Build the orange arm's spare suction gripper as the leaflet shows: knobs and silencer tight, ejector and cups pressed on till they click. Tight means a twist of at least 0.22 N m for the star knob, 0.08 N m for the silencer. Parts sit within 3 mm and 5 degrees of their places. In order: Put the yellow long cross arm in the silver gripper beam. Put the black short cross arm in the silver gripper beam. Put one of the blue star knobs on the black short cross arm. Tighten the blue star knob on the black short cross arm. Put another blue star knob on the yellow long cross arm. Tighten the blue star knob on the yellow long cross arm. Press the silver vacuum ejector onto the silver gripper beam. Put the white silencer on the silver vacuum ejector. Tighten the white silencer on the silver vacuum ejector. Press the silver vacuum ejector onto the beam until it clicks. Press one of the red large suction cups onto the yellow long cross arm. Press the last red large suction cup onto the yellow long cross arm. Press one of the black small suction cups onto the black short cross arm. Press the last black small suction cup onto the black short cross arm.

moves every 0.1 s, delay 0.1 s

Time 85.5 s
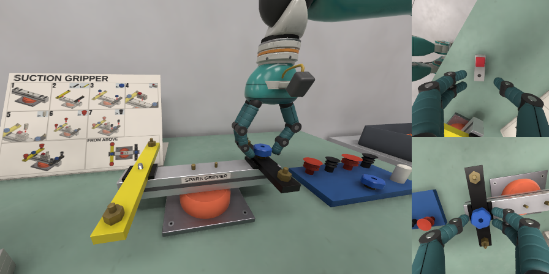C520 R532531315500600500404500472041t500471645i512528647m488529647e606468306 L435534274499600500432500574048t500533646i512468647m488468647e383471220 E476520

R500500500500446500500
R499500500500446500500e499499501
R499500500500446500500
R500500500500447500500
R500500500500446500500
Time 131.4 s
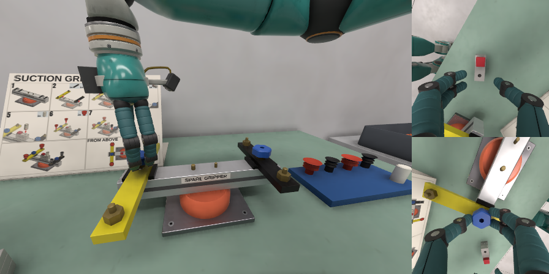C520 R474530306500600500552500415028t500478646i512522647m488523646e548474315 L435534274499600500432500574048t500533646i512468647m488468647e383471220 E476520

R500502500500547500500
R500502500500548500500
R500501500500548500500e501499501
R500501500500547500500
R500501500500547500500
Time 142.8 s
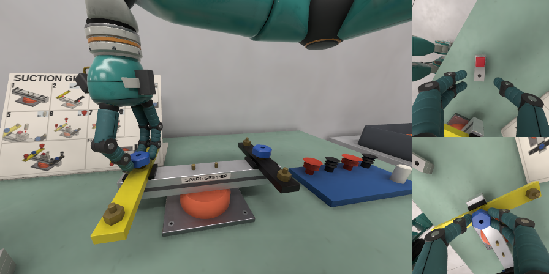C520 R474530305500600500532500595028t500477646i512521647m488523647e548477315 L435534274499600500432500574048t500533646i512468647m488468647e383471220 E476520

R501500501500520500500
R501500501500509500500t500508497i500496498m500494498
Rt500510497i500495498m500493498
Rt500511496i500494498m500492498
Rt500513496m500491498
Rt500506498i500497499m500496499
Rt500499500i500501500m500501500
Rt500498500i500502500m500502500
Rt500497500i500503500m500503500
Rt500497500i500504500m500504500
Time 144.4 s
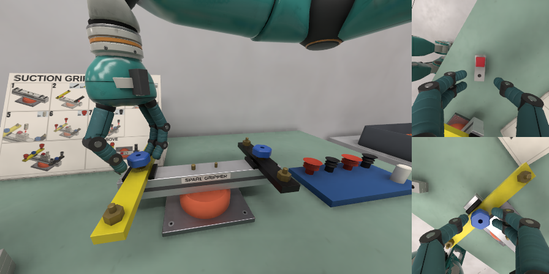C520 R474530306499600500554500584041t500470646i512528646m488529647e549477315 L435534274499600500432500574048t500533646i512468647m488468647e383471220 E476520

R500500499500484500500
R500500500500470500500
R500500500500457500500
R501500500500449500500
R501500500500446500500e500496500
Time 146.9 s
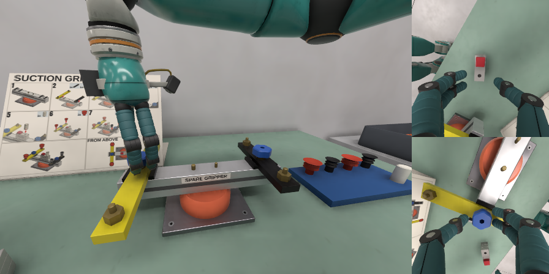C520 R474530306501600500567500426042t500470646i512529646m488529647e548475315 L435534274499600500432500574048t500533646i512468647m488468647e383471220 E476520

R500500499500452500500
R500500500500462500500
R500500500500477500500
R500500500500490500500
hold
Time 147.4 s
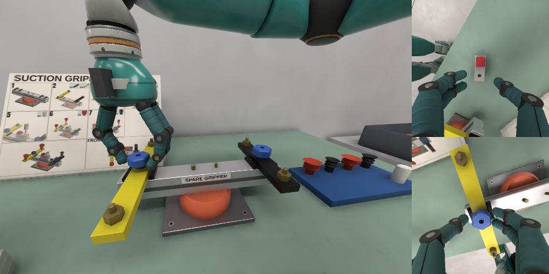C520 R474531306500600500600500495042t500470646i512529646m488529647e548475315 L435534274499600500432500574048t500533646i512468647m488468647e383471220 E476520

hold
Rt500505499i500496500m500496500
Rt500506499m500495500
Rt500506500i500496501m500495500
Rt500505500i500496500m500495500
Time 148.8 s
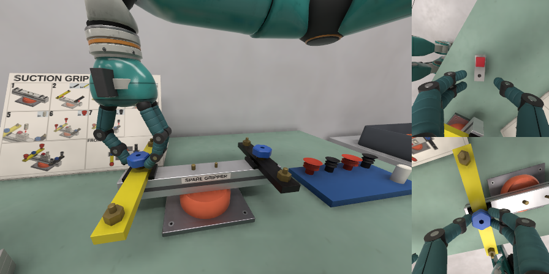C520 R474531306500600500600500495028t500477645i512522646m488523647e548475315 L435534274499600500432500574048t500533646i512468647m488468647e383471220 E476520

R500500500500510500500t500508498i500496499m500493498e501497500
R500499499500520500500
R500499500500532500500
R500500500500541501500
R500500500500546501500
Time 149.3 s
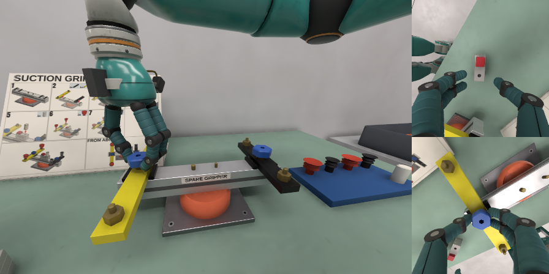C520 R474531306500600500588500452028t500477646i512522646m488524647e548475315 L435534274499600500432500574048t500533646i512468647m488468647e383471220 E476520

R500500500500547500500
R500500500500547500500e499498500
R499500500500547500500
R499500500500547500500t500509497i500493498m500491498
R499500500500547500500t500510496i500492498m500490497
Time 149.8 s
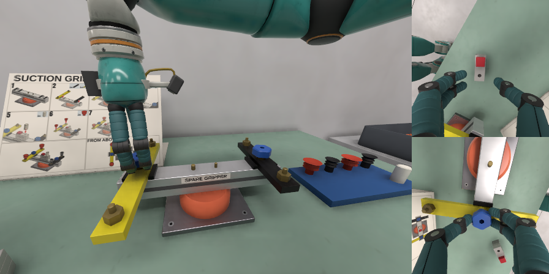C520 R475531306500600500528500404028t500478646i512522646m488524647e549475315 L435534274499600500432500574048t500533646i512468647m488468647e383471220 E476520

R499500500500547500500t500511496m500489497
R498500500500547500500e500498500
R498500501500547500500
R498500501500547500500
R498500501501547501500
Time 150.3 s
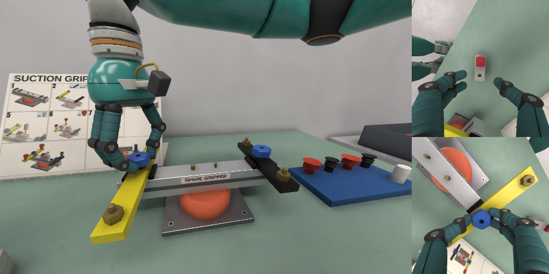C520 R475531306501600499445500417028t500478645i512522646m488523647e548475315 L435534274499600500432500574048t500533646i512468647m488468647e383471220 E476520

R498500501501547501500
R498500501500547500500
R498500501500547500500e499498500
R499500501500547500500
R499500502500548500500
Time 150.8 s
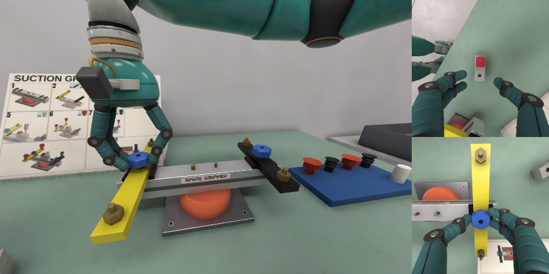C520 R475531305500600499401500488028t500477645i512521646m488522647e549476315 L435534274499600500432500574048t500533646i512468647m488468647e383471220 E476520

R499500502501548500500
R499500502501547500500
R500500502500547500500i500494498m500492497
R500500502500547500500e501498500
R500500502500547500500
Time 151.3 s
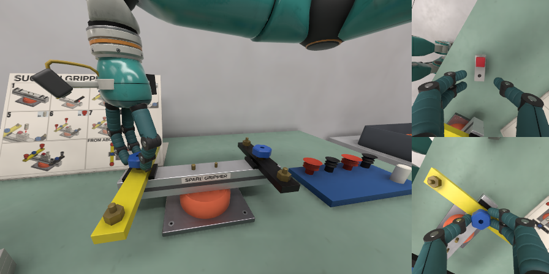C520 R475531305500600499427500569028t500477645i512521646m488522646e549477315 L435534274499600500432500574048t500533646i512468647m488468647e383471220 E476520

R500500501500548500500
R500500501500547500500
R500500501500547500500t500510497i500495499m500492499
R500500501500547500500t500509498i500496499m500494499
R500500501500546499500e499498500
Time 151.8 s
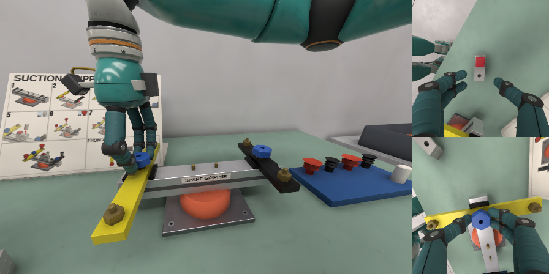C520 R474531305499600500515501599028t500477645i512521646m488523647e549478315 L435534274499600500432500574048t500533646i512468647m488468647e383471220 E476520

R500500501500537499500
R500500500501527500500
R501500500500515500500
R501500500500505500500
hold
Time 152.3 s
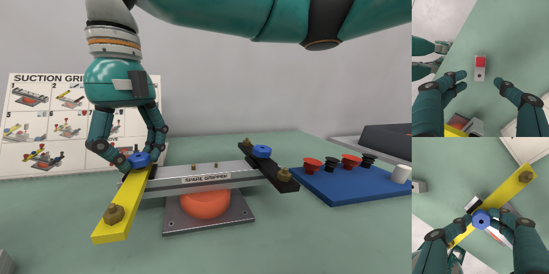C520 R474531305500600500554500584028t500477646i512522646m488523647e548477315 L435534274499600500432500574048t500533646i512468647m488468647e383471220 E476520

Rt500510496i500494498m500492497
Rt500508497i500495498m500493498
Rt500503499i500498499m500498499
Rt500499500i500501500m500501500
Rt500498500i500503500m500503500
Rt500497500i500504500m500504500
R500500500t500496500i500505500m500505500
Rt500495500i500504500
Rt500497500i500503500m500502500
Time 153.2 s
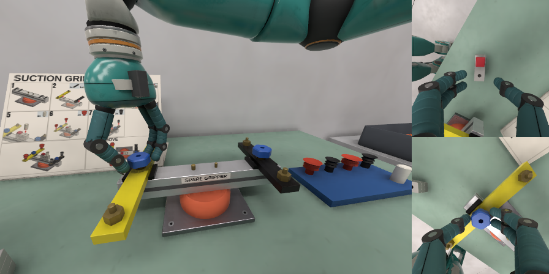C520 R474531305500600500554500584036t500473646i512525646m488527647e548477315 L435534274499600500432500574048t500533646i512468647m488468647e383471220 E476520

R500500500500498500500
R500500500500489500500
R500500500500477500500
R500500500500463500500
R501500500500452500500
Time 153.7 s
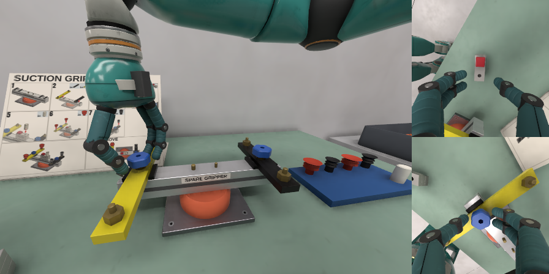C520 R474531305500600500532500595041t500470646i512528646m488529647e548477315 L435534274499600500432500574048t500533646i512468647m488468647e383471220 E476520

R501500500500447500500
R501500500500445500500e501497501
R501500500500446500500
R501500500500446500500
R500499500500446500500
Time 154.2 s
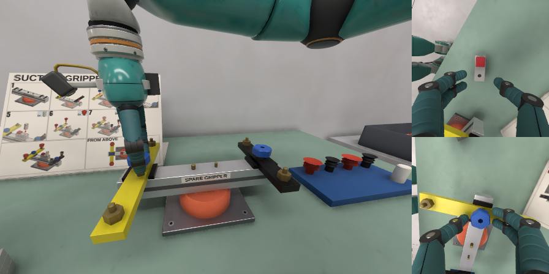C520 R475531305500600500439500579041t500470646i512528646m488529647e549476315 L435534274499600500432500574048t500533646i512468647m488468647e383471220 E476520

R500500500500446500500
R500500500500446500500e500497500
R500500501500446499500
R500500501500446499500
R500500500500446500500
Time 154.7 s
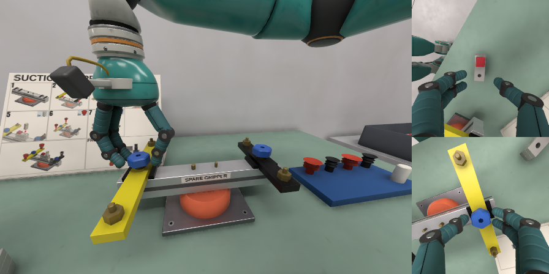C520 R475530306500600500400500501041t500470646i512528646m488529647e549476315 L435534274499600500432500574048t500533646i512468647m488468647e383471220 E476520

R500500501500446500500
R500500501500445500500
R500501500500446500500e500497500
R500500500500446500500
R499500501500446500500
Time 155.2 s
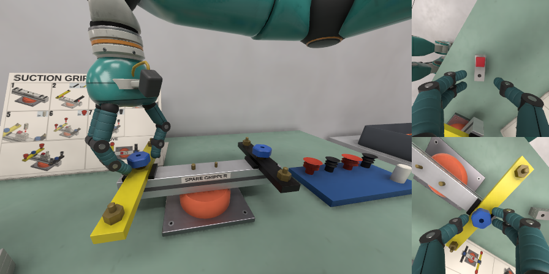C520 R475531306500600500455500411041t500470646i512528646m488529647e549475315 L435534274499600500432500574048t500533646i512468647m488468647e383471220 E476520

R499500500500447500500
R499500500500445500500
R499500500500445500500
R500500500500446500500e500496500
R500500499500446500500
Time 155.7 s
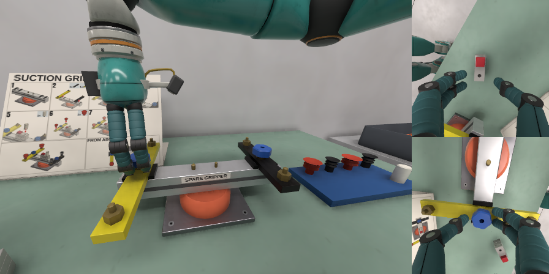C520 R474531306500600500552500414041t500470646i512528646m488529647e548475315 L435534274499600500432500574048t500533646i512468647m488468647e383471220 E476520

R499499499500446500500
R499500499500448500500
R500500500500457500500
R500500500500469500500
R500500500500483500500
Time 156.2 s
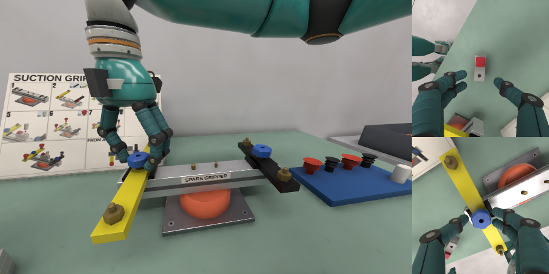C520 R474531306500600500598500481041t500470646i512528646m488529647e548475315 L435534274499600500432500574048t500533646i512468647m488468647e383471220 E476520

hold
hold
Rt500505500i500496500m500495500
Rt500506500
Ri500495500m500495500
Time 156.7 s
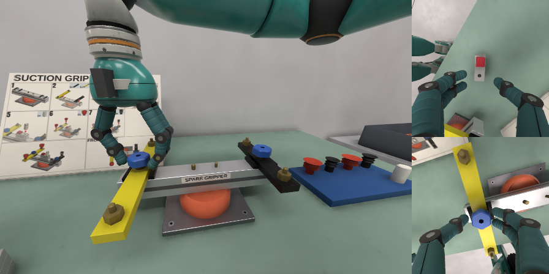C520 R474531306500600500600500496038t500472646i512527646m488527647e548475315 L435534274499600500432500574048t500533646i512468647m488468647e383471220 E476520

Rt500506500i500496500m500495500
Rt500501500i500496500m500495500
Ri500495500m500499499
Rt500504499i500498500m500497499
Rt500510497i500496499m500494498
Rt500512496i500495498m500492498
Rt500509497m500494498
Rt500509497m500493498
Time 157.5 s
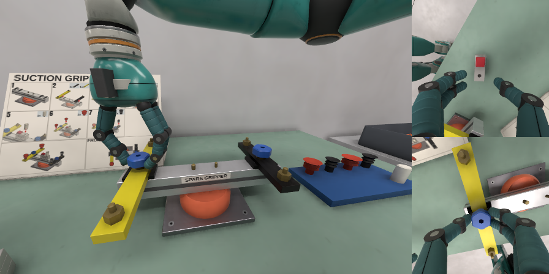C520 R474531306500600500600500495029t500477646i512523647m488523647e548475315 L435534274499600500432500574048t500533646i512468647m488468647e383471220 E476520

hold
R500500500500502500500
R500500500500510500500
R500500500500520501500
R500500501500532501500e501497500
R500499501500542500500
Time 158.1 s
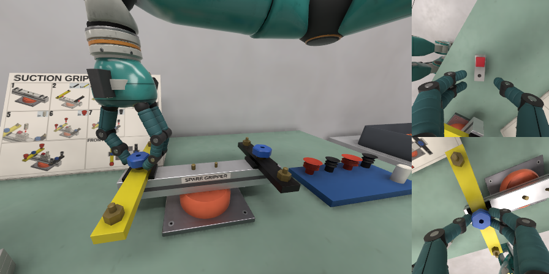C520 R474531306500600500598500480029t500477645i512522646m488523647e548475315 L435534274499600500432500574048t500533646i512468647m488468647e383471220 E476520

R500499501500546500500
R500500501500546500500
R500499501500546500500
R500500500500547500500
R500500500500547500500t500509497i500493498m500491498
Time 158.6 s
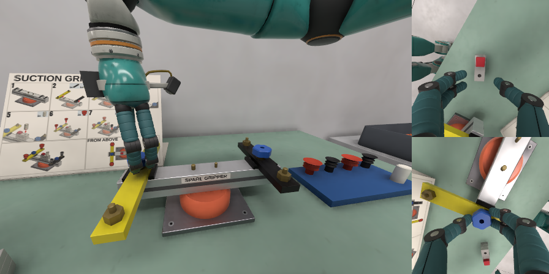C520 R474531306500600500552500415029t500478645i512523646m488524647e548475315 L435534274499600500432500574048t500533646i512468647m488468647e383471220 E476520

R500500500500547500500t500510497i500492498e500497500
R500500500500547500500t500511497i500491498m500490498
R500500500500547500500
R500500500500547500500
R499500500500547500500m500490497
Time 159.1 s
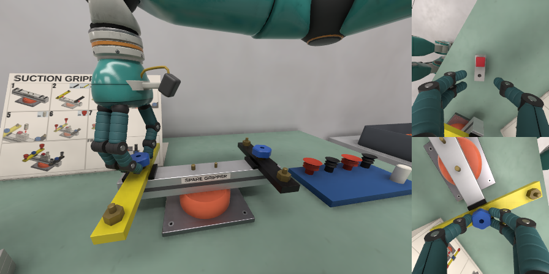C520 R475531306500600500469500405028t500478646i512522646m488523647e549475315 L435534274499600500432500574048t500533646i512468647m488468647e383471220 E476520

R499500500500547500500
R499500500500547500500
R499500500500547500500e500498500
R499500500500547500500
R499500500500547500500
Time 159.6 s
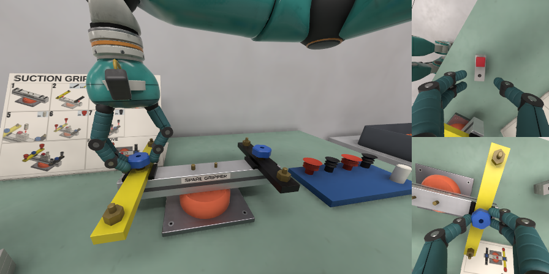C520 R475531306500600500407500463028t500477646i512522646m488522647e549476315 L435534274499600500432500574048t500533646i512468647m488468647e383471220 E476520

R499500500500546500500
R499500501500547500500
R499500501500548500500
R499500501500548500500e500498500
R499500501500547500500
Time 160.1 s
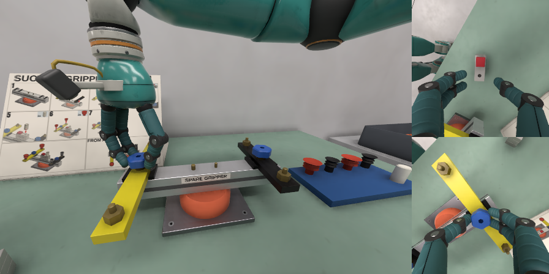C520 R475531305500600500416500555028t500477646i512521646m488522646e549477315 L435534274499600500432500574048t500533646i512468647m488468647e383471220 E476520

R499500501500547500500
R499500501500548500500
R499500501500547500500
R499500501500547500500
R499500501500547500500e500498501
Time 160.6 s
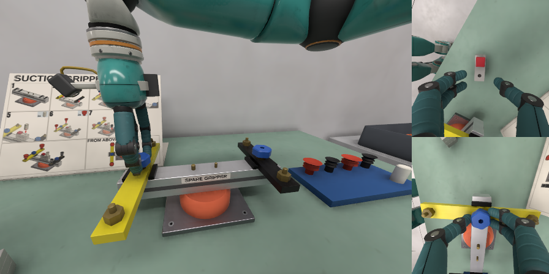C520 R475531305500600500480500598028t500477646i512521646m488522646e549477315 L435534274499600500432500574048t500533646i512468647m488468647e383471220 E476520

R500500501501545500500
R500500501501537500500
R500500501500527500500
R500500501500515500500
hold
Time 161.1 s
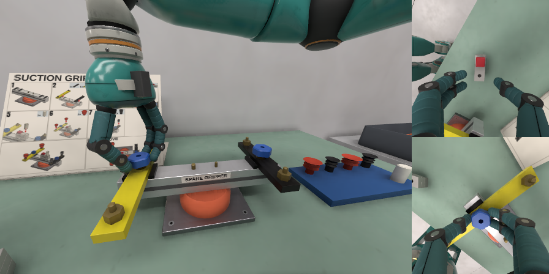C520 R474531305500600500553500585028t500477646i512521646m488522646e549477315 L435534274499600500432500574048t500533646i512468647m488468647e383471220 E476520

Rt500513496i500493498m500492498
hold
Rt500510497i500495499m500494499
Rt500503499i500498499m500498499
Rt500499500i500501500m500501500
Rt500498500i500502500m500502500
Rt500497500i500503500m500503500
Rt500496500i500505500m500504500
Rt500495500i500505500m500504500
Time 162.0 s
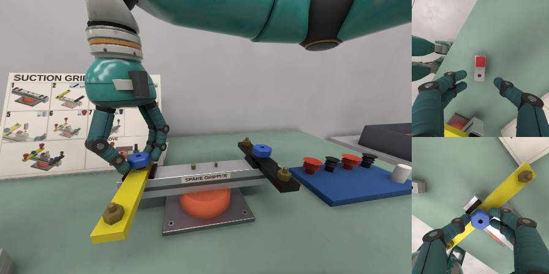C520 R474531306500600500554500584034t500473646i512524647m488525647e549477315 L435534274499600500432500574048t500533646i512468647m488468647e383471220 E476520

Rt500497499
hold
hold
R500500500500498500500
R500500499500489500500
R500500499500477500500
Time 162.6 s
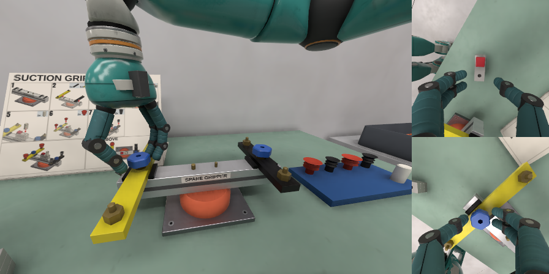C520 R474531306500600500553500585041t500470645i512528647m488528647e549477315 L435534274499600500432500574048t500533646i512468647m488468647e383471220 E476520

R500500500500463500500
R501500500500452500500
R501500500500447500500
R501500500500446500500e501496500
R501500500500446500500
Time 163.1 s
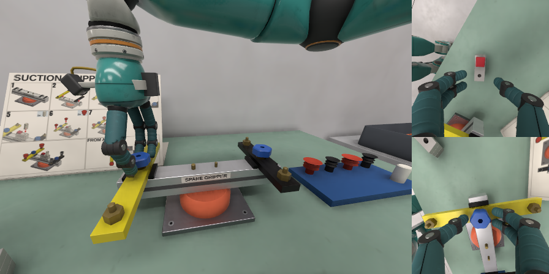C520 R475531305500600500485500599041t500470645i512528647m488528647e549477315 L435534274499600500432500574048t500533646i512468647m488468647e383471220 E476520

R501500500500446500500
R500501500500446499500
R500500500500446500500
R500499500500446500500
R500500501500446500500e499496500
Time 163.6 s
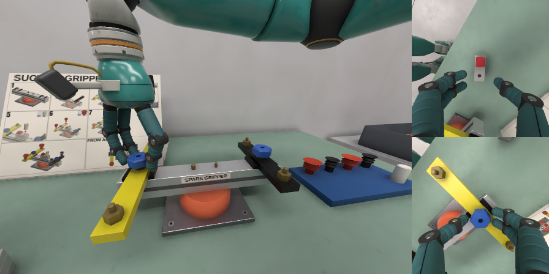C520 R475531306500600500408500540041t500470645i512528647m488528647e549477315 L435534274499600500432500574048t500533646i512468647m488468647e383471220 E476520

R499500501500446500500
R500500501500446500500
R500500500500446500500
R500500501500446500500
R499500501500446500500
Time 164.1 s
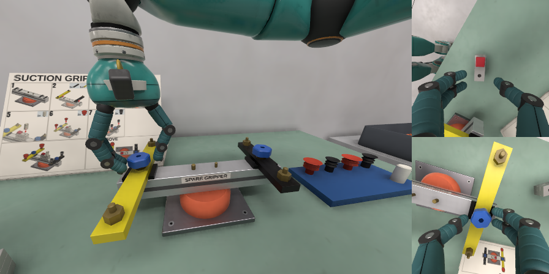C520 R475531306500600500417500444041t500470645i512528647m488528647e549476315 L435534274499600500432500574048t500533646i512468647m488468647e383471220 E476520

R499500500500446500500
R500500500500445500500e499496500
R500500500501445500500
R500500500501446500500
R499500500500447500500
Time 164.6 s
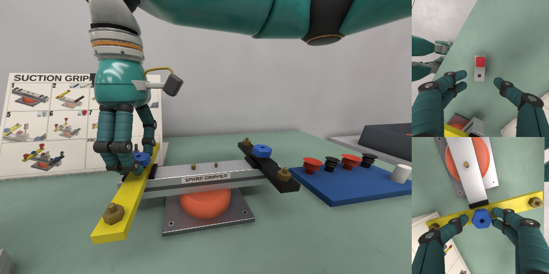C520 R475531306500600500504500400041t500470645i512528647m488528647e549475315 L435534274499600500432500574048t500533646i512468647m488468647e383471220 E476520

R499500500500446500500
R499500500500446500500
R500500499500446500500e500496500
R500499499500448500500
R500499500500457500500
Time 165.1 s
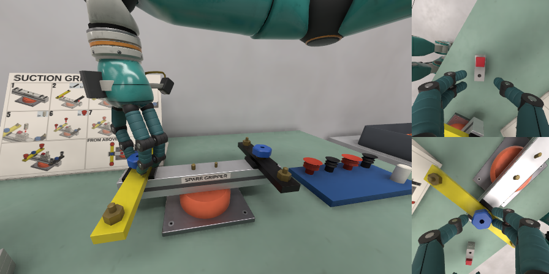C520 R474531306500600500586500449041t500470645i512528647m488528647e548475315 L435534274499600500432500574048t500533646i512468647m488468647e383471220 E476520

R500501500500469500500
R500501500500483500500
hold
hold
hold
